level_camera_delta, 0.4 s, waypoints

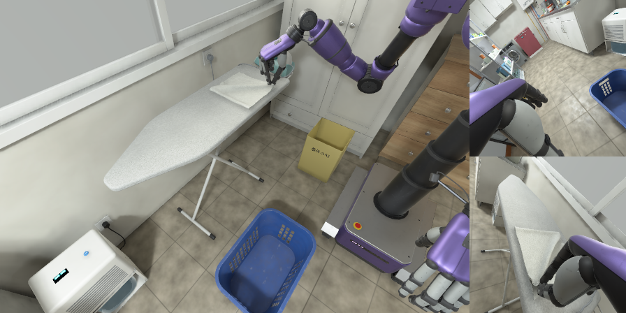R 189 667 1158, -1 100 1, -100 -1 -6, 0, tips 25 58 218, 31 82 218, 11 78 109, -18 75 98, -39 74 89. L 586 800 215, 0 100 0, 62 0 78, 168, tips 26 18 216, 37 -182 218, 7 -183 219, -22 -184 213, -49 -181 180. Camera 1591, -1 75 66, 100 1 0

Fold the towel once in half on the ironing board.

R503503499500500499500t505535488i504473487m500500500r500501500l501500500 L500499500500500500500i500500500m500500500
